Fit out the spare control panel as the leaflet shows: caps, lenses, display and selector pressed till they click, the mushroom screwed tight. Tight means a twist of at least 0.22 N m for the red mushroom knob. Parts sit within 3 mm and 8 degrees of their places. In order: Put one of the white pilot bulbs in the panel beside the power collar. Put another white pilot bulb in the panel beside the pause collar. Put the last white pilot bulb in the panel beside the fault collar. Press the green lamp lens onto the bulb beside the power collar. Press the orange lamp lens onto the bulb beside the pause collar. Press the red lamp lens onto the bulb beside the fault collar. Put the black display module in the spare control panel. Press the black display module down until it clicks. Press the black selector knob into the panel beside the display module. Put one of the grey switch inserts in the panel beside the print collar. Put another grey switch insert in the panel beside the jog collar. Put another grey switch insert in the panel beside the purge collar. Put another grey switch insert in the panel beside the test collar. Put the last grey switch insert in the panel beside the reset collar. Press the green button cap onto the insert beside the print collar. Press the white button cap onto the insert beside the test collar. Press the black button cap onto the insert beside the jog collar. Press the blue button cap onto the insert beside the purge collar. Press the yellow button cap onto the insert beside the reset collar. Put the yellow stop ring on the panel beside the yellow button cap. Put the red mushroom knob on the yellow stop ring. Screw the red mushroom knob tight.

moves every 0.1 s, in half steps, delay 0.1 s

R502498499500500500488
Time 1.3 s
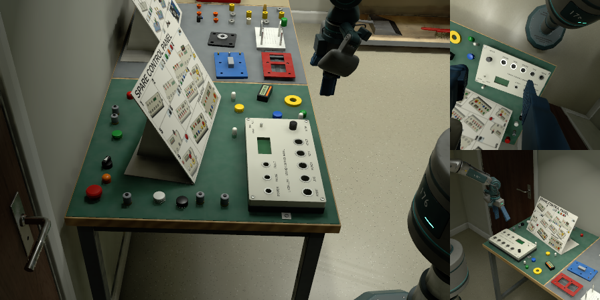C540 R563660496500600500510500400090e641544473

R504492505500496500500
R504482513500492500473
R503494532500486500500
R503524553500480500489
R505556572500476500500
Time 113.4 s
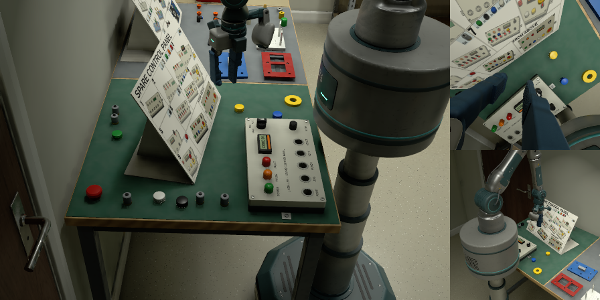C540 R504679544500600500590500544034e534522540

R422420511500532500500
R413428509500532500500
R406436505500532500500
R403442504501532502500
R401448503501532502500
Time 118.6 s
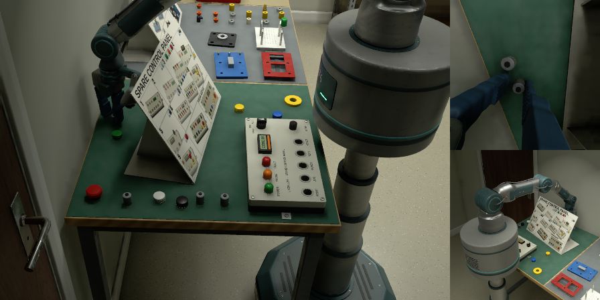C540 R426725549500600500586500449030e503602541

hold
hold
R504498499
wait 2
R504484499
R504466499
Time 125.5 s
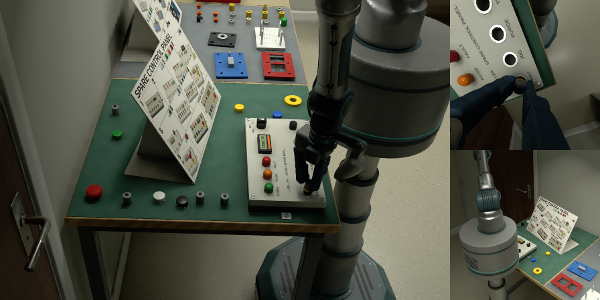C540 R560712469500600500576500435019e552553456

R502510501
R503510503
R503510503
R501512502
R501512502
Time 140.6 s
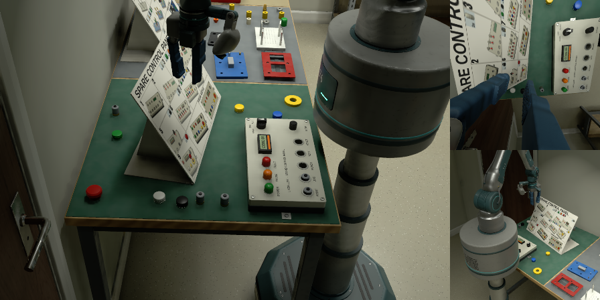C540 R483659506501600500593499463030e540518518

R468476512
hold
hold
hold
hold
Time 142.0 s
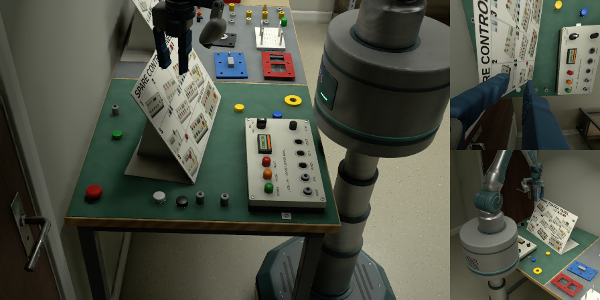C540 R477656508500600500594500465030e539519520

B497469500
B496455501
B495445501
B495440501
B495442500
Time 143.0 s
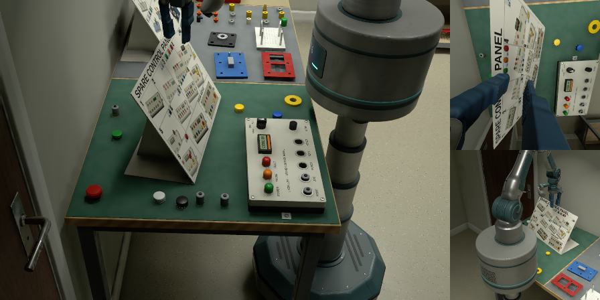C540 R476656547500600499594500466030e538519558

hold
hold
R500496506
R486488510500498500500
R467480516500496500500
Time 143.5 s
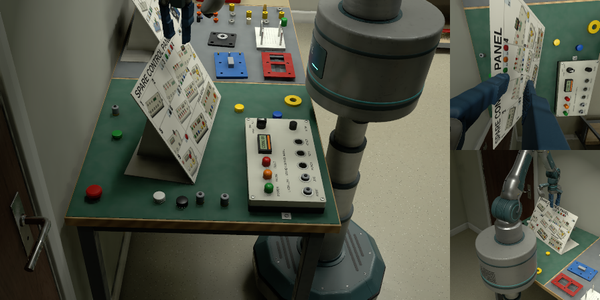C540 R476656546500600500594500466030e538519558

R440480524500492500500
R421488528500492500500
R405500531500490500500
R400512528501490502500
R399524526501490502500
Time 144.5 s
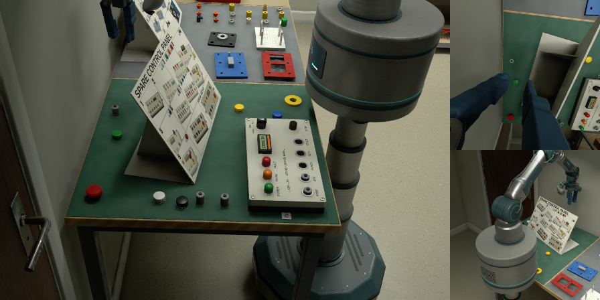C540 R434666558501600500598499482030e512551564

R463600509499488504500
R475606507501488504500
R487610504501490504500
R494610502501490502500
R498610501499488502500
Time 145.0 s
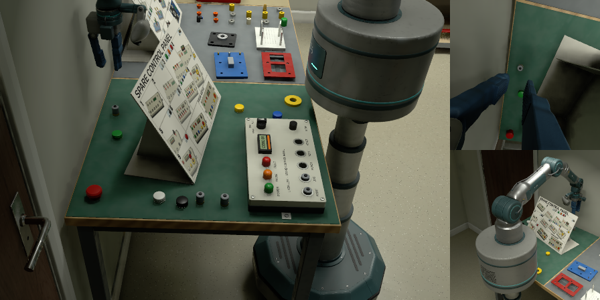C540 R426692561501600500600499491030e504574565

R500608500499488502500
R502590501501492502500
R502568501501494502500
R502540499
R504524499
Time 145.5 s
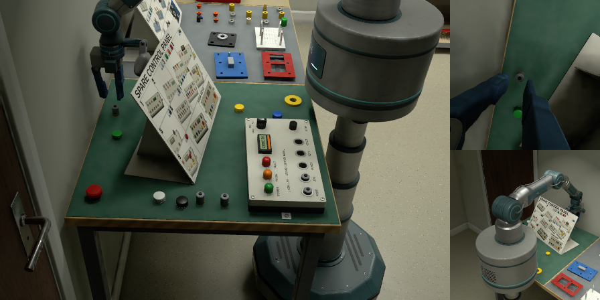C540 R425713561501600500600499499030e502591565

R502508499501498502500
hold
hold
hold
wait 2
R504496501
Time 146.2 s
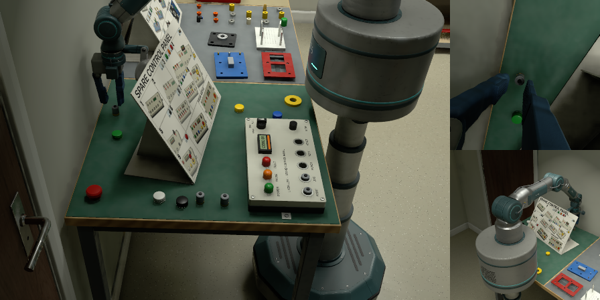C540 R425717561500600500600500500030e501594565

hold
hold
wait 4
R504502501
R503510503
R504522505
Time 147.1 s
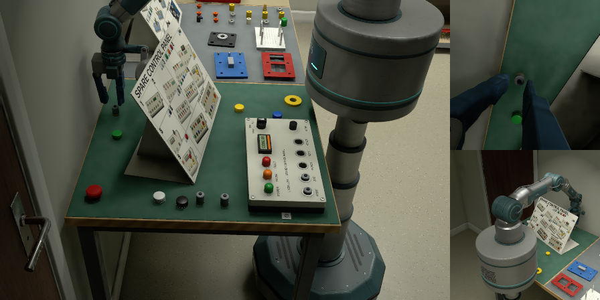C540 R426718561500600500600500500030e501594565

R503530503
R502528501
R502520499
R502510499
R500504500
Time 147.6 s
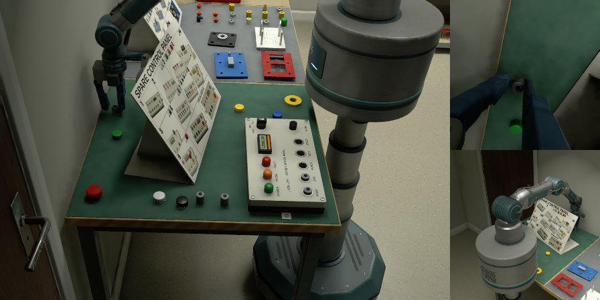C540 R425724562500600500600500500030e502601565

R500500500
hold
hold
R504496499500500500470
hold
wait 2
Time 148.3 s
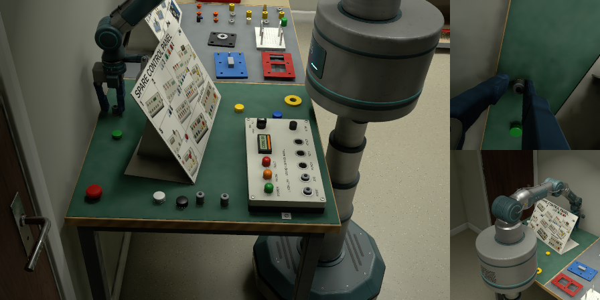C540 R425725562500600500600500500030e502602565

hold
hold
hold
hold
R502482501
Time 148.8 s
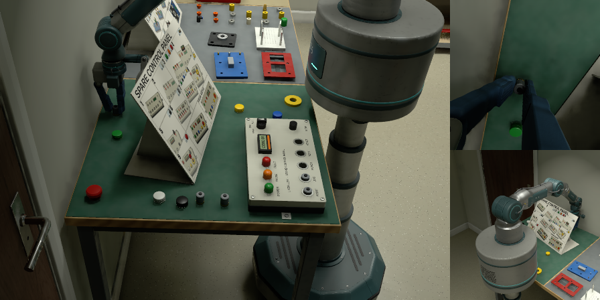C540 R425725562500600500600500500019e502602565

R502464501
R502434499
R506410498
R504386499
R506378500
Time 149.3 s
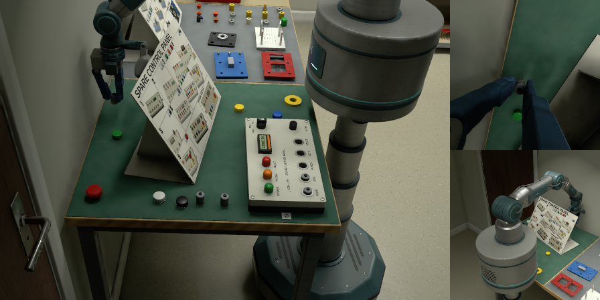C540 R425708561499600500600501500019e502585565

R506376500
R510378499
R513378496
R520378492
R530380489
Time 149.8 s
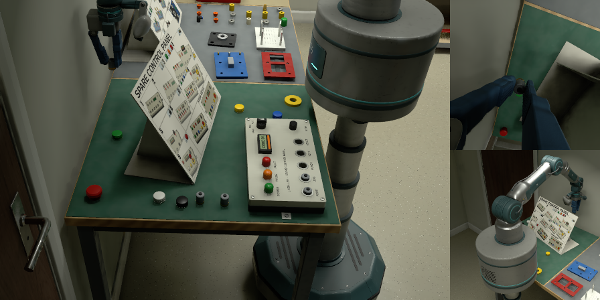C540 R427681561499600500600501500019e506565565

R543386485
R562400477
R578412468
R593430464
R603444461
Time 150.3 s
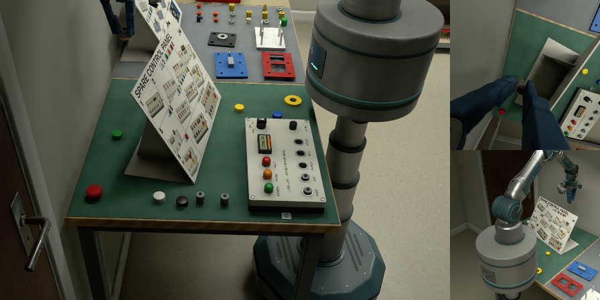C540 R443655555499600500600501500019e522535562

R608464457
R611478454
R613494451
R613506451
R608522451
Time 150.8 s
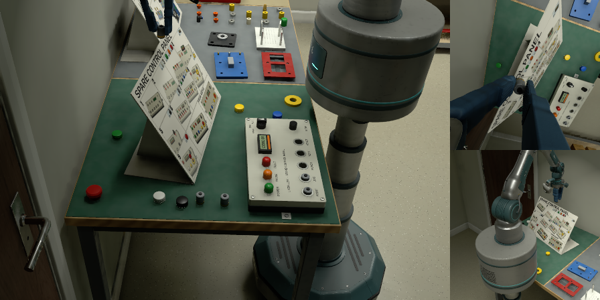C540 R470650543499600500600501500019e538519557

R604534450
R600546451
R594554453
R591564454
R586568453
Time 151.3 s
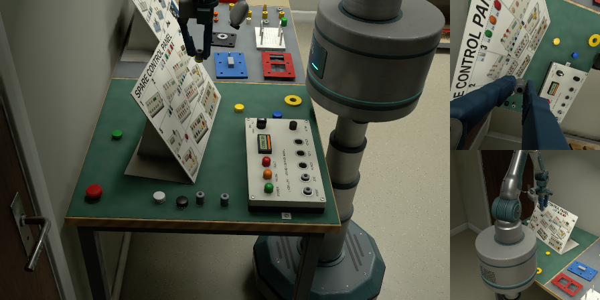C540 R494663530500600501600500500019e542518548

R584572454
R584572454
R585572456
R585570456
R587568457
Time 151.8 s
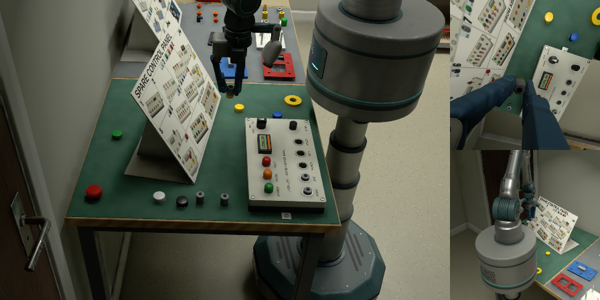C540 R512680520500600501600500500019e540524536

R591564456
R593558455
R595554455
R597550454
R599548456
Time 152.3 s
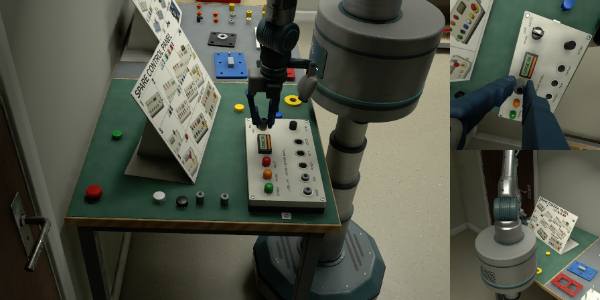C540 R537697506500600500600500500019e544538512

R601544453
R597542454
R581538463
R560534476
R532526488
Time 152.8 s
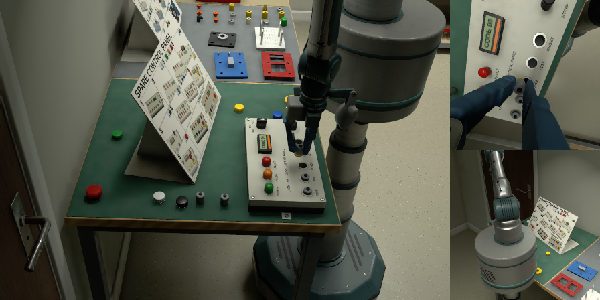C540 R559708496500600501600500500019e558548493

R513518496
R504508499
hold
hold
hold
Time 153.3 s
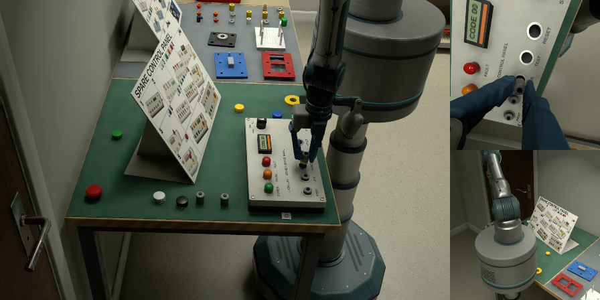C540 R560711495500600500600500500019e559551491

hold
hold
hold
R499498504
hold
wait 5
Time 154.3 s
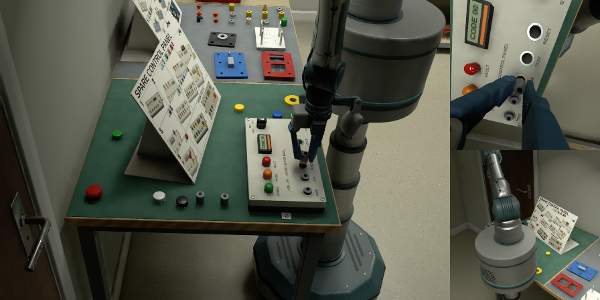C540 R560711495500600500600500500019e558551491

R501500502
R502506501
R502510501
R502510501
R501510502
R501510502
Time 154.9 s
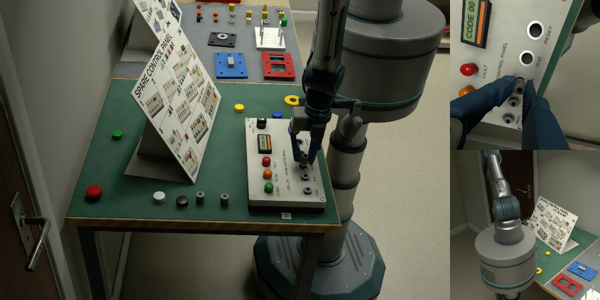C540 R560713495500600500600500500019e558554490

R501510504
R503510503
R502510501
R502508501
R501504502
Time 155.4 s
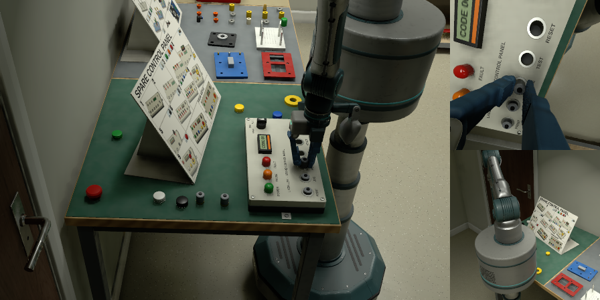C540 R560716495500600500600500500019e557556489

hold
hold
R502498501500500500515
R502498501500500500511
hold
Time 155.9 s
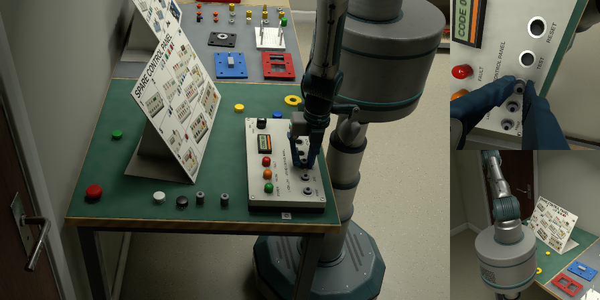C540 R560717495500600500600500500034e557557489

hold
hold
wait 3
R503490503
R505484503
R505478503
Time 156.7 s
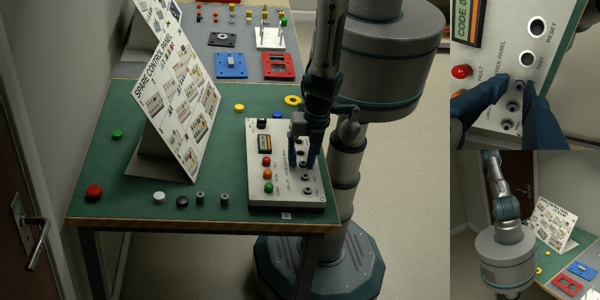C540 R560716495500600500600500500030e557557489

R500474500
R479460494500502500500
R455450482500506500500
R424458469500512500500
R404478458500516500500
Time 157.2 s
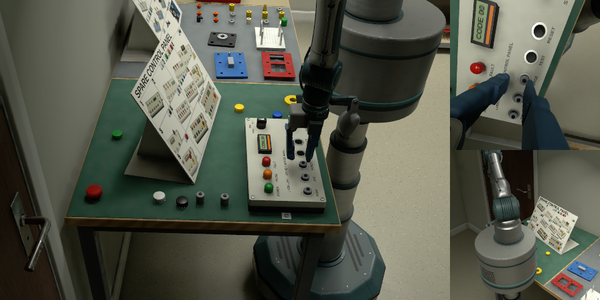C540 R555707493500600500600500497030e555547496

R395490448500520500500
R395494444500520500500
R399500441499520502500
R401508440499520502500
R403522441501522502500
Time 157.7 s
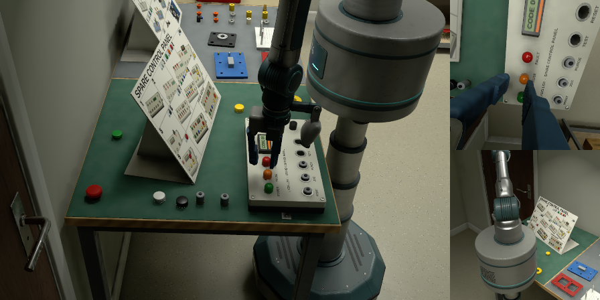C540 R528706479500600500598500481030e545551500

R408532444500520500500
R427540459499516502500
R450538471499512502500
R475530487499508502500
R493520496
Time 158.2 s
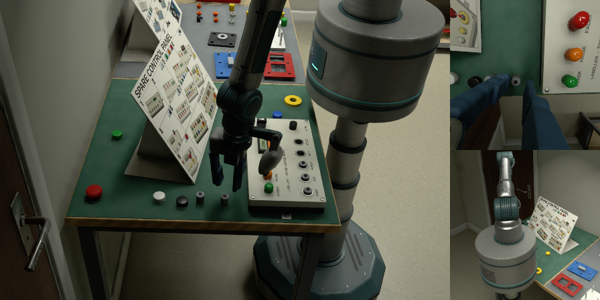C540 R510714468501600501594500467030e539564499

R501508502499502502500
hold
hold
hold
hold
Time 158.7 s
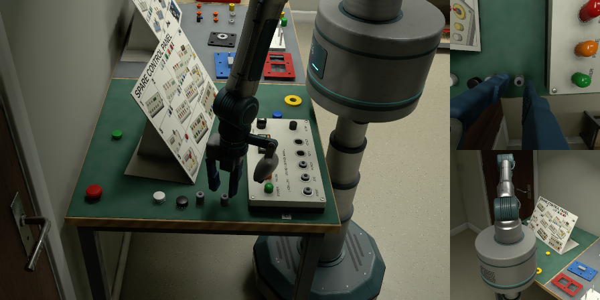C540 R509717468500600500594500465030e538567498

hold
R502504501
R502510501
R502522501
R502528501
R501528504
R499520504
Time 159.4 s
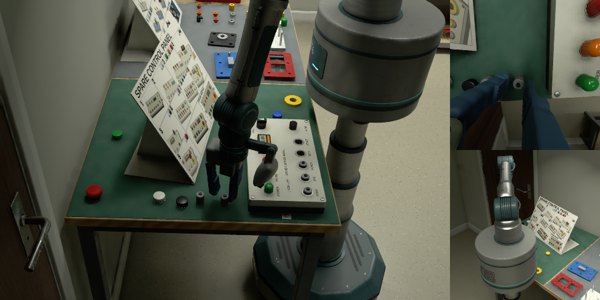C540 R509722468500600500594500465030e537572497

R499510502
R501504502
R501500502
hold
R501498502498500501470
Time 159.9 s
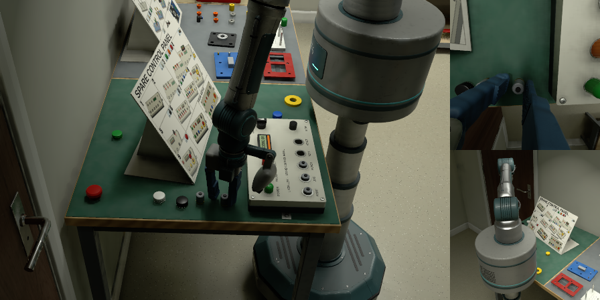C540 R509725468500600500594500465030e537574497

R501496502
hold
hold
hold
hold
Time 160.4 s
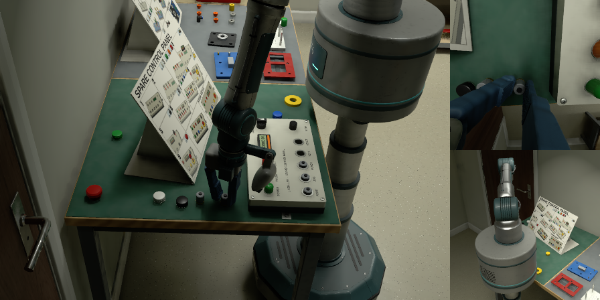C540 R508725468499600500594500465019e536573497

hold
hold
R502484501
R503466503500502500500
R511438509500504500500
R522422518500508500500
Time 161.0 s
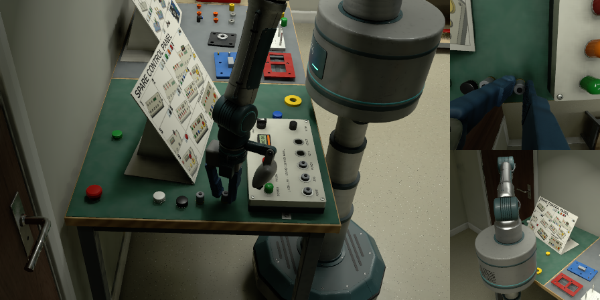C540 R509719468499600500593500464019e537568498

R547424538500512500500
R572440558501514498500
R583456573501516498500
R580462580502518499500
R580470585502518499500
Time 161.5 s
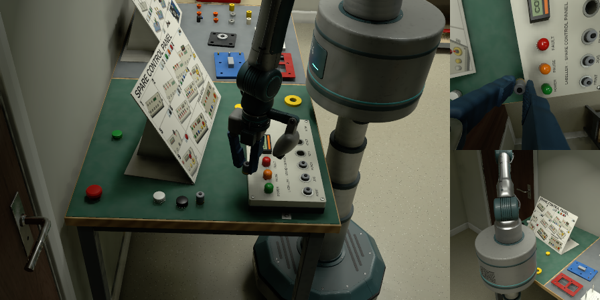C540 R525705482499600500588500452019e544549503

R582476584499516498500
R588490578499516498500
R592502570502516499500
R600514562502516499500
R600520554499516498500
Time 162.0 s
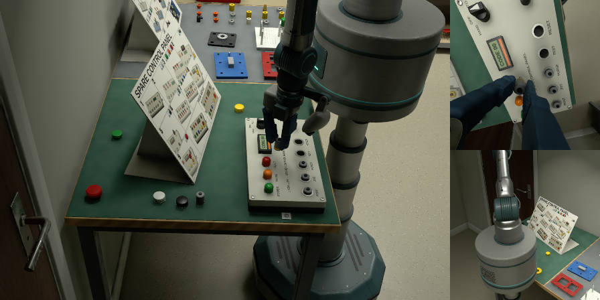C540 R544703499499600500581501442019e548543503

R582526542499512498500
R557528529499508498500
R530526516
R513520509500502500500
R503510503
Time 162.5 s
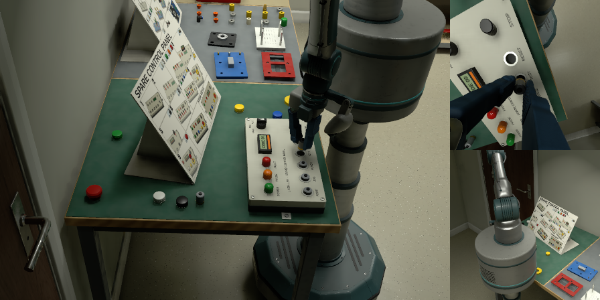C540 R560710506500600500576500435019e552551495

hold
hold
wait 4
R501500502
R501504502
R501508502
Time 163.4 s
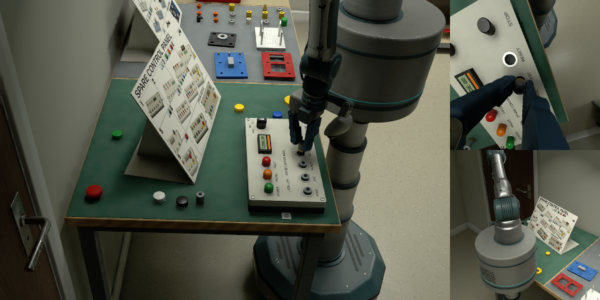C540 R559712506500600500576500435019e552553494

R502510501
R502510501
R502510501
R501510502
R501510502
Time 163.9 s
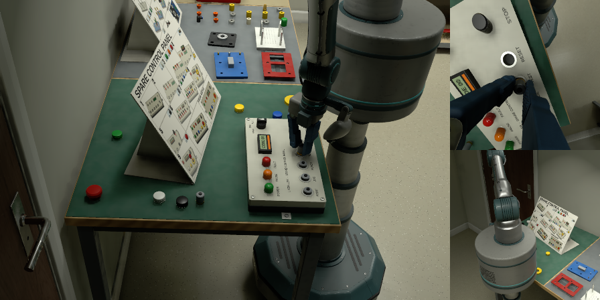C540 R560714506500600500576500435019e552556493

R501510504
R503508503
hold
hold
hold
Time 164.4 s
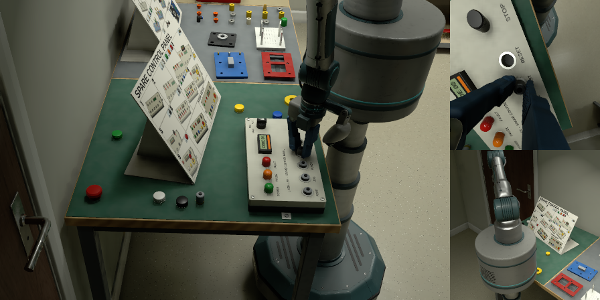C540 R560717506500600500576500435019e551559492

R501498502500500500515
R501498502500500500511
hold
hold
hold
hold
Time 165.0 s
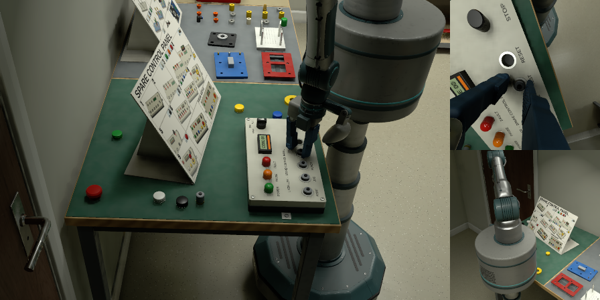C540 R559717506500600500576500435030e551559492

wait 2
R504490501
R504484499
R504478499
R500476500
R484460490500504500500
R463450480500510500500
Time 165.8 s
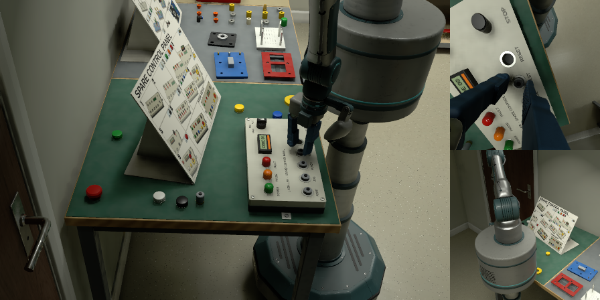C540 R560713505500600500576500435030e552555493

R435458463500512500500
R415478454500514500500
R404492445500514500500
R402498446500514500500
R404500445498514501500
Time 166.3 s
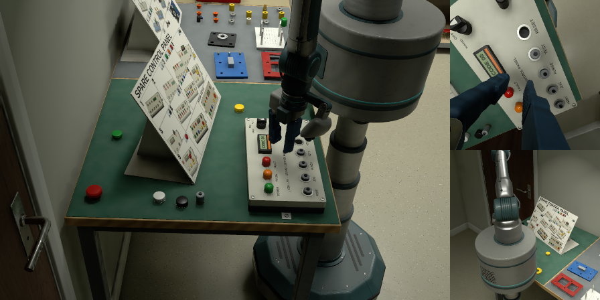C540 R540706495500600500568500427030e546547502

R405500447498516501500
R405502447499516502500
R403506448501514502500
R405512447501514502500
R406516445498514501500
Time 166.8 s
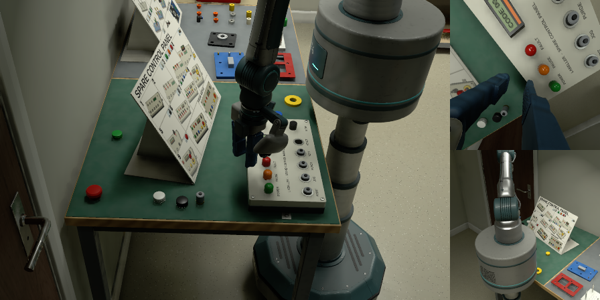C540 R516707481500600500558500419030e538554504

R408520444498514501500
R411522447499514502500
R427526459
R450526471499504502500
R476522484
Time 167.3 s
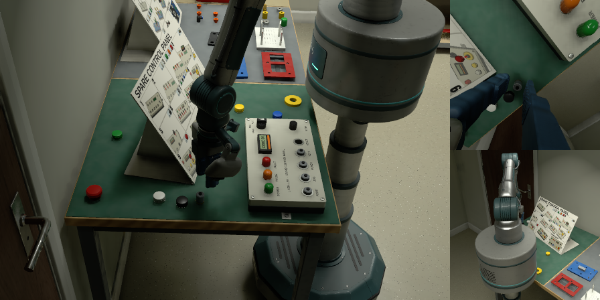C540 R494714468500600500550500413030e532570503

R492516494
R500508500
hold
R503498503
R503498503
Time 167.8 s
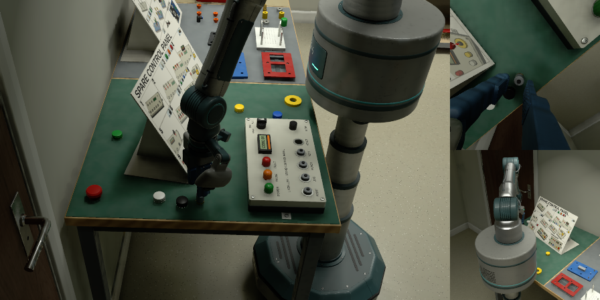C540 R492717467500600500549500413030e531572503

hold
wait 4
R503504503
R503510503
R503522503
R502528501
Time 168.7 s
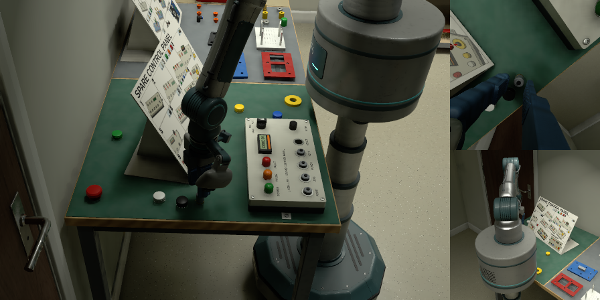C540 R492719467500600500549500413030e531575502

R502528501
R501520502
R499510504
R500504506
hold
